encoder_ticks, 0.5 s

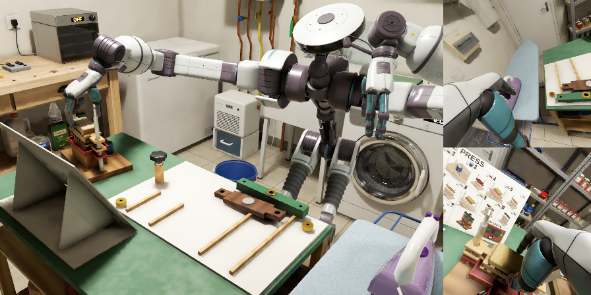R joints 130 81 -75 98 70 -76 37, 739 -617 168, 4 -1 -100, 93 -35 4, 34, tips 22 20 153, 21 94 155, 9 56 78. L joints 151 65 -70 136 91 -112 86, 514 251 286, 0 0 -100, -94 -34 0, 119, tips 21 14 152, 30 -130 154, 6 -130 154. Torso joints 281. Camera 1583 394 684, -78 -44 -44, -50 87 3
3527,2975,1192,3159,2842,1180,2464,34,22,20,153,21,94,155,9,56,78,3765,2786,1256,3598,3082,775,3028,119,21,14,152,30,-130,154,6,-130,154,281

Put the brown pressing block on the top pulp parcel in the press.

3537,3025,1238,3265,2877,1119,2493,32,21,21,153,21,93,155,9,54,93,3765,2786,1256,3598,3082,776,3027,119,21,14,152,30,-130,154,6,-130,154,281
